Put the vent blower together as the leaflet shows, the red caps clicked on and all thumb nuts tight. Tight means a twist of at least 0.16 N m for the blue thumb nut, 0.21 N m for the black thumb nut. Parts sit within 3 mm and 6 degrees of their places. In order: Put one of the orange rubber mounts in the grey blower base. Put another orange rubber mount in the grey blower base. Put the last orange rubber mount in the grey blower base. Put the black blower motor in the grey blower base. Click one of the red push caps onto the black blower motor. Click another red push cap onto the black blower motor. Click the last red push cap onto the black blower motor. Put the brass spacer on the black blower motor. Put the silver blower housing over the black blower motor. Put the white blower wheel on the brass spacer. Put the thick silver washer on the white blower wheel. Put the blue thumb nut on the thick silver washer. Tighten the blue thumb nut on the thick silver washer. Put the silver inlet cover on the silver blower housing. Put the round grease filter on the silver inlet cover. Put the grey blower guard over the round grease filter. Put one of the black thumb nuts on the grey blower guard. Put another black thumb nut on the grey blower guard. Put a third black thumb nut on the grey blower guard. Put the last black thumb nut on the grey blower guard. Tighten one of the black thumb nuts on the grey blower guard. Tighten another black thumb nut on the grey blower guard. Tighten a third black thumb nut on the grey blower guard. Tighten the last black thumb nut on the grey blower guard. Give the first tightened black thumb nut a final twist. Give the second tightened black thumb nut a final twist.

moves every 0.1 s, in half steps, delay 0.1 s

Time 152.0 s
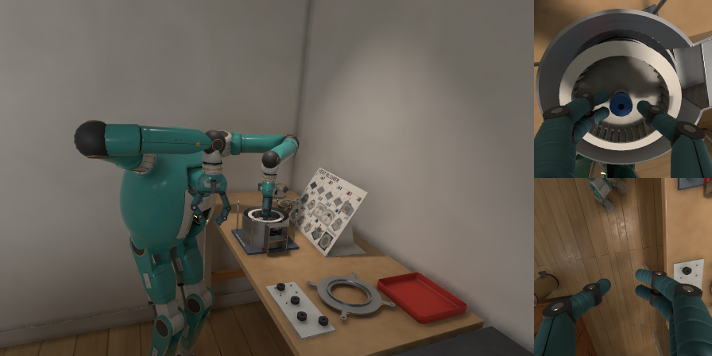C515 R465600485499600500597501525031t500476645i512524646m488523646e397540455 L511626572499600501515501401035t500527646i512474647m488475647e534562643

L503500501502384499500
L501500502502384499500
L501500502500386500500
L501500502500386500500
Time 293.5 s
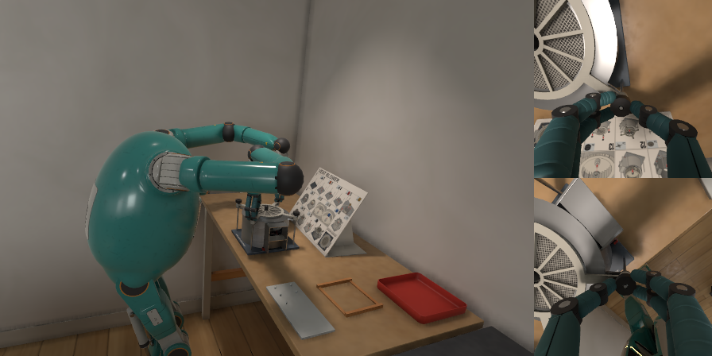C515 R498617542500600499467499406017t500483645i512517646m488519646e519560471 L523616604501600501484499599017t500517644i512483646m488483646e461553645

R502498499500592500500t500519492i500486495e499488498 L503500501502592499500
R502498499500612500500 L503500501502612499500
R502500499500616500500t500520491i500485495m500483494 L502500499503616501500
R502500499500616500500t500523489i500483493m500481493 L502500499503616501500
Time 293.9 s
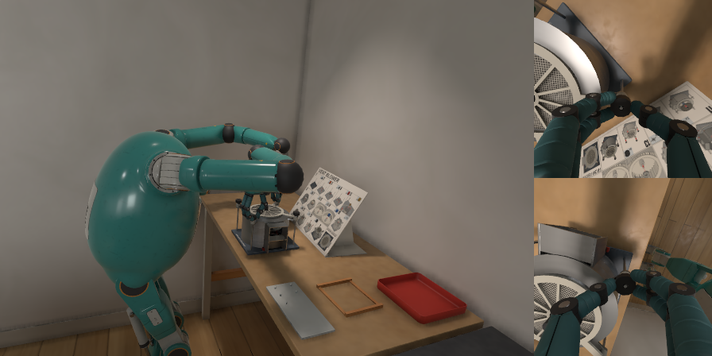C515 R498617542500600498410499455017t500483645i512518646m488519646e518558471 L523616604501600501558499582017t500517644i512483646m488483646e461555645

R501498497500614500500t500525488i500480492m500479492 L502500499502616499500
R499498498502616499500t500526486i500479491m500478491e498488496 L501500497500616500500
R500500500502616499500t500526487 L501500497500616500500
R500500500500616500500 L501500497502614499500
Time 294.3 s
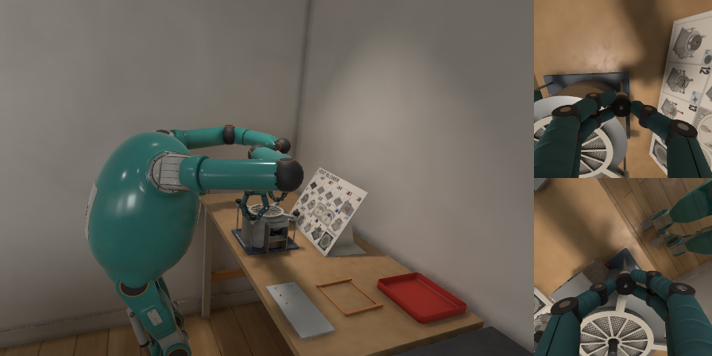C515 R498617541500600499405501530017t500484645i512518646m488519646e518557470 L523616604500600500598500519017t500517644i512483646m488483646e461556645

R500498500500616500500 L501500497502616499500
R500498500500616500500e497488499 L499500498502616499500
R500500500500614500500 L499500498502616499500
R501500502500616500500 L499500498502616499500
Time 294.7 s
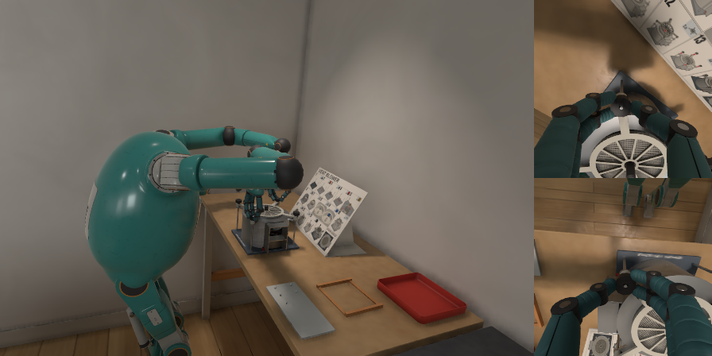C515 R497617541500600499472501596017t500484645i512518646m488519646e518555470 L523616603501600501570500428017t500517644i512483646m488483646e461558645

R501500502500616500500 L499500498500616500500
R501500502500618500500 L497500499501616502500
R501500502500616500500e498488501 L497500499502616499500
R501500502500616500500 L497500499502616499500
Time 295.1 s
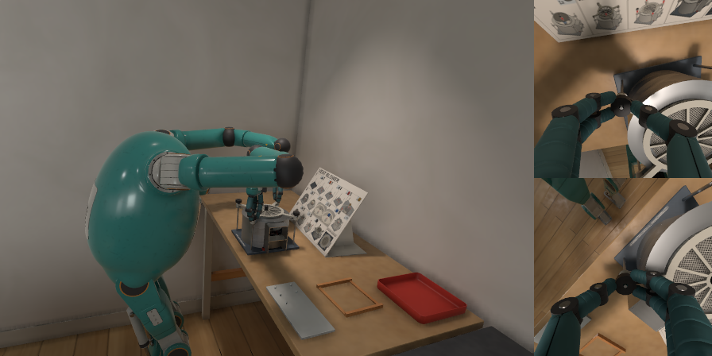C515 R497617541500600499546501589017t500484645i512517646m488518646e518554470 L523616603500600501501501400017t500517644i512483646m488483646e461559645

R503500501500616500500 L498500501500616500500
R503500501500616500500 L498500501501616502500
R503500501500618500500 L498500501503616501500
R503500501500616500500e499486503 L498500501502616499500
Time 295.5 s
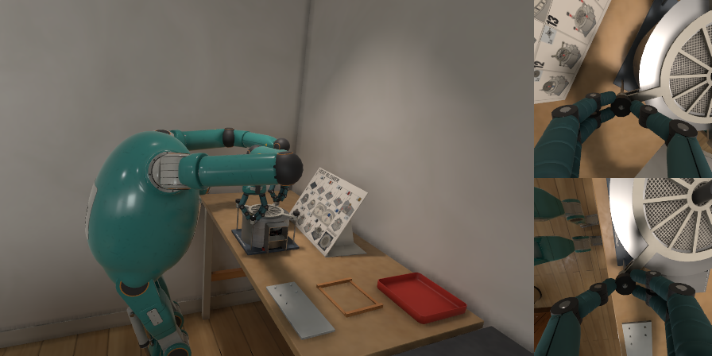C515 R497617542500600499599500510017t500483645i512517646m488518646e517552471 L522616603501600501417501444017t500517644i512483646m488483646e461560645

R503500501500616500500 L499500503500616500500e497498504
R503500501500616500500 L499500503501614502500
R503500501500608500500t500520491i500485494m500484494 L499498503503608501500t500481491i500517493m500516494
R502500499500568500500t500507497i500495498m500494498 L501500502500568500500t500493497i500506498m500506498
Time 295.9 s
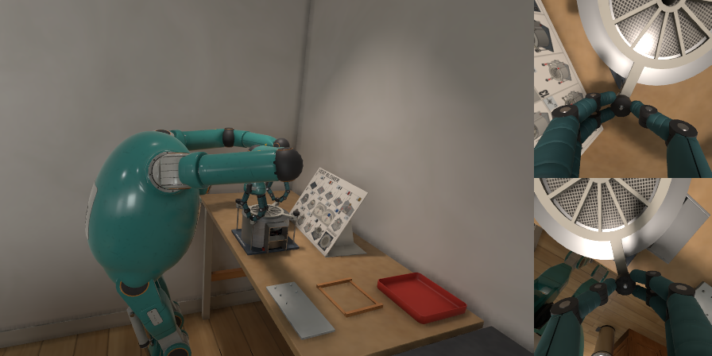C515 R497618542500600499579500439017t500483645i512517646m488518646e517550471 L522617603501600501401500516017t500517644i512483646m488483646e461559645

Rt500499500i500501500m500501500 L501500502500524500500t500501500i500499500m500499500
Rt500498500i500502500m500502500 Lt500502500i500498500m500498500
R499500498498500501500t500498500i500503500m500503500 Lt500503500i500497500m500497500
Rt500497500i500504500m500504500 L500500500500500500500t500503500i500497500m500496500
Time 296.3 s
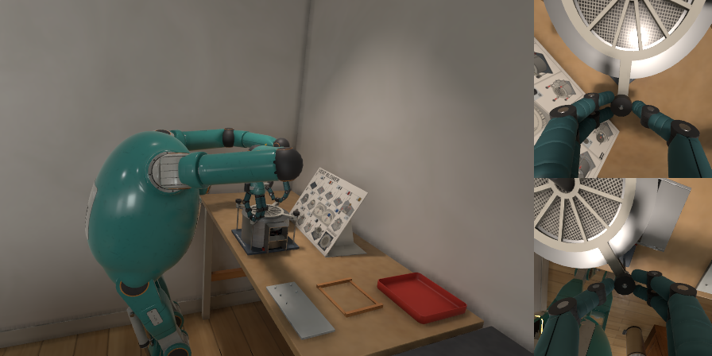C515 R497617542500600499565499424023t500480646i512519646m488521647e517550471 L522616604501600501407500536023t500520645i512480647m488480646e461560645

Rt500494500i500506500m500504500 Lt500505500i500494500m500495500
Ri500504500 Li500496500
Lt500503501
hold
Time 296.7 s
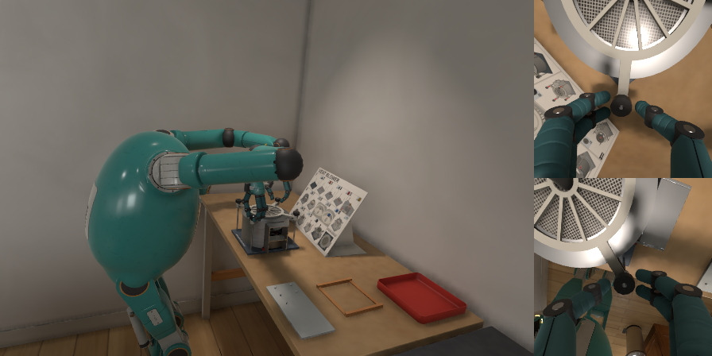C515 R497617542500600499565499424032t500474646i512524646m488524647e517550471 L522616604501600501407500536032t500525645i512476647m488476646e461560646

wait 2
R500500500500452500500 L499500498500452500500
R500500500500404500500 L499500498498406501500
R499500498502390499500 L501498497497390499500
R501498497502388499500 L501498497499386498500
